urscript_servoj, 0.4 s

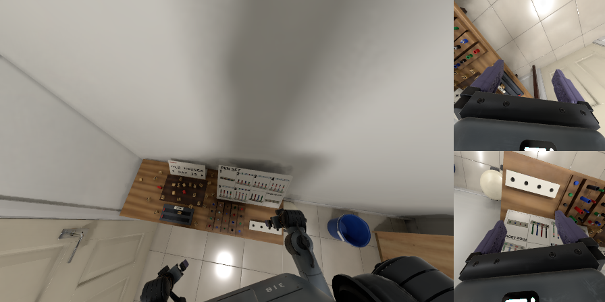R joints -47 -6 3 125 12 -78 -18, 160 -259 247, 0 0 -100, 0 100 0, 94. L joints -60 -4 4 128 -4 -68 23, 82 256 245, 0 0 -100, -42 91 0, 94. Torso joints 771. Base. Head -15 65. Camera 219 -16 1082, 41 -11 -91, -27 -96 0
servoj([-0.8123, -0.1117, 0.0438, 2.1841, 0.2095, -1.3617, -0.3161]) # right
rq_move(0) # right
servoj([-1.0550, -0.0753, 0.0754, 2.2379, -0.0716, -1.1795, 0.3952]) # left
rq_move(0) # left
set_torso([0.771])
set_base([0.000, 0.000, 0.0000])
set_head([-0.2693, 1.1320])

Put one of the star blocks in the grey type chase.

servoj([-0.8114, -0.1060, 0.0404, 2.1835, 0.2126, -1.3629, -0.3128]) # right
servoj([-1.0552, -0.0771, 0.0764, 2.2382, -0.0740, -1.1786, 0.3955]) # left
set_base([0.025, 0.038, -0.2041])
